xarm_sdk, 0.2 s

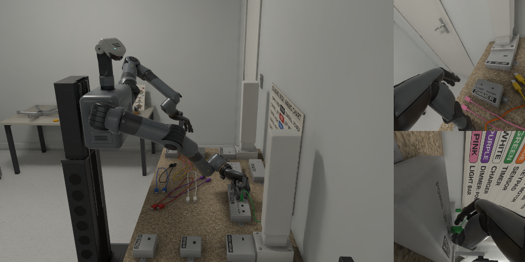R 661 -163 57, 3 -84 -55, 95 -15 28, 9, tips 17 28 123, 25 64 125, 6 44 67, -13 41 60. L 370 412 148, 10 -6 -99, -56 -83 -1, 96, tips 17 13 122, 29 -106 123, 6 -107 125, -18 -107 121. Base. Camera 497 -1399 808, -3 94 -34, 100 3 0
right.set_servo_cartesian([661.3, -162.8, 56.8, 153.1, 52.1, 59.1])
right.set_gripper_position(84)
right.move_thumb(17.0, 28.2, 123.4)
right.move_index(25.1, 64.4, 125.1)
right.move_middle(5.6, 43.9, 67.4)
right.move_ring(-13.3, 41.4, 60.2)
left.set_servo_cartesian([370.0, 411.6, 147.7, -179.7, -6.4, -33.9])
left.set_gripper_position(850)
left.move_thumb(16.8, 12.6, 122.0)
left.move_index(29.1, -106.0, 123.5)
left.move_middle(5.6, -106.9, 124.6)
left.move_ring(-18.0, -107.0, 121.0)
base.move(0.0, 0.0, 0.0)

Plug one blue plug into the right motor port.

right.set_servo_cartesian([661.1, -160.5, 57.7, 153.1, 52.1, 59.1])
right.set_gripper_position(106)
right.move_thumb(17.1, 26.4, 123.0)
right.move_index(25.1, 66.4, 125.0)
right.move_middle(5.6, 43.9, 73.4)
right.move_ring(-13.5, 40.6, 64.6)
